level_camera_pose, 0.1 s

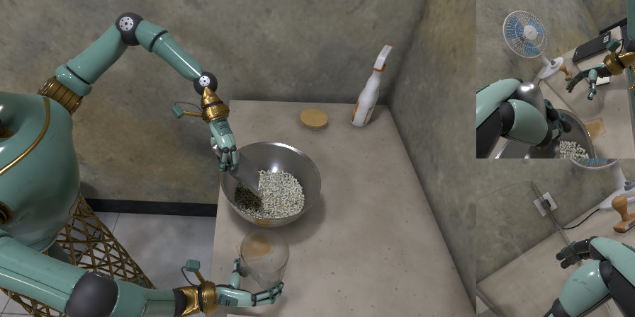R 54 706 305, 62 20 76, 77 -1 -63, 81, tips 13 -18 99, 18 89 103, 3 88 106. L -33 577 503, -2 96 -27, -57 21 80, 0, tips 11 -42 101, 17 -36 103, 2 -40 103. Camera 771, 0 73 68, 100 0 0
R513676326562520576577499437081t500500500i500500500m500500500 L492644376498596473443521580000t500500500i500500500m500500500

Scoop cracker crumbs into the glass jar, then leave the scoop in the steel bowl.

R513676326562520576577500437079t499505502i499488503m500488500 L491648376496596473443520580000t512476485i497521486m502507496
